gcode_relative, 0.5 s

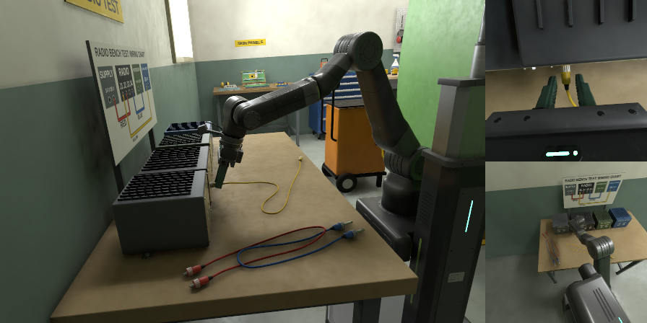R -14 652 61, 0 34 -94, 100 0 0, 29. Base. Camera -857 632 414, 94 -6 -33, -9 -99 -6

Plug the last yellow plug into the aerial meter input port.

G91 G1 X0.1 Y-3.3 Z12.2 A0.0 B0.0 C0.0 S27.7
